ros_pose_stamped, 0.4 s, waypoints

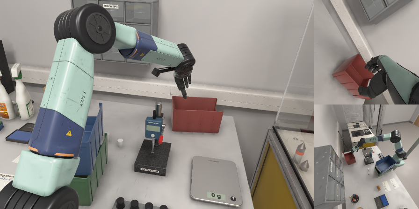R 687 -231 228, 19 -27 -94, 95 30 11, 56, tips 15 11 124, 21 83 125, 4 83 125, -12 83 122, -28 84 109. Camera -241 -267 632, 88 14 -46, 18 -98 4
pose: {position: {x: 0.6871, y: -0.2305, z: 0.2277}, orientation: {x: 0.591, y: 0.789, z: -0.053, w: 0.160}}
gripper: {position: 0.0563}
thumb: {thumb_x: 0.0150, thumb_y: 0.0112, thumb_z: 0.1241}
index: {index_x: 0.0212, index_y: 0.0826, index_z: 0.1249}
middle: {middle_x: 0.0039, middle_y: 0.0825, middle_z: 0.1252}
ring: {ring_x: -0.0124, ring_y: 0.0829, ring_z: 0.1216}
little: {little_x: -0.0277, little_y: 0.0843, little_z: 0.1090}

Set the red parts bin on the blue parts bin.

pose: {position: {x: 0.7226, y: -0.3012, z: 0.1607}, orientation: {x: 0.540, y: 0.802, z: -0.010, w: 0.255}}
gripper: {position: 0.0558}
index: {index_x: 0.0212, index_y: 0.0827, index_z: 0.1249}
ring: {ring_x: -0.0121, ring_y: 0.0832, ring_z: 0.1214}
little: {little_x: -0.0277, little_y: 0.0844, little_z: 0.1090}
